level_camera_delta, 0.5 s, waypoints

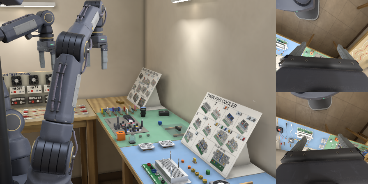R -176 155 1247, 0 100 0, -66 0 75, 110. L -428 183 1430, 0 100 0, -66 0 75, 110. Base. Camera 605, 0 21 98, 100 0 0

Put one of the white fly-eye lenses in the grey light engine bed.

R500500501500500500500 L500500501500500500500 B562582451
